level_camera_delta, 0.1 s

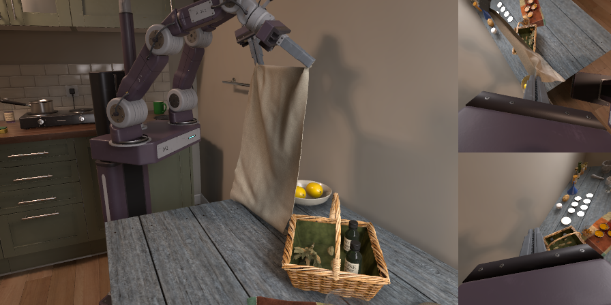R 209 2 876, 74 61 -29, -43 9 -90, 3. L 104 7 1147, 18 87 -46, -84 38 39, 2. Camera 1297, 0 27 96, 100 1 0

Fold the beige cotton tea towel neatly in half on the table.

R510480503497500493502 L509480504496499497498
